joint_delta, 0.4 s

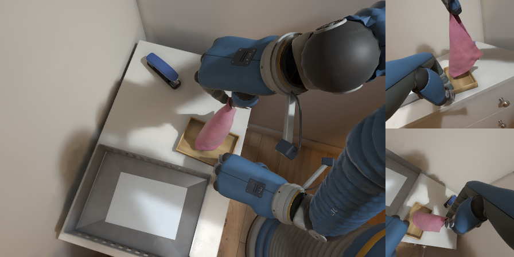R joints 112 -5 74 82 -99 -66 58, 652 215 254, 1 -21 -98, 86 50 -10, 0, tips 25 63 197, 31 89 199, 11 72 102, -18 69 91. L joints 119 -11 12 136 40 68 27, 538 252 31, 32 -4 -95, -72 -66 -21, 0, tips 26 -62 198, 30 -88 200, 11 -72 102, -19 -69 90. Torso joints 305. Camera 469 417 817, 27 -15 -95, -49 -87 0

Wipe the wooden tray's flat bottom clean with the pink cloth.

R529520492474488474532500t503508497i501492497m500500500r500500500 L499500499500499501501500t501491497i501508498m500500500r500500500
